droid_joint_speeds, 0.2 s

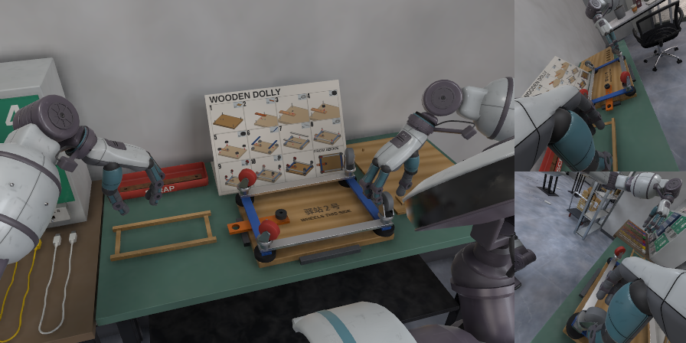R joints 136 60 -93 114 123 -67 -48, 617 -158 139, 0 0 -100, -12 99 0, 49, tips 21 23 153, 30 93 154, 6 93 154. L joints 118 77 -61 99 118 -84 -45, 658 432 214, 0 0 -100, -34 94 0, 42, tips 21 -27 153, 29 -90 155, 5 -89 155. Torso joints 279. Base. Camera -89 341 771, 80 -19 -57, -25 -97 -3

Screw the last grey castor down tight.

[-0.10, 0.01, -0.01, 0.02, -0.07, 0.06, -0.03, 0.63, 0.001, 0.012, -0.002, 0.000, -0.012, -0.002, 0.000, -0.010, 0.000, 0.00, 0.00, 0.00, 0.00, 0.00, 0.00, 0.00, 0.65, 0.000, 0.000, 0.000, 0.000, 0.000, 0.000, 0.000, 0.000, 0.000, 0.000, 0.000, 0.000, 0.00]
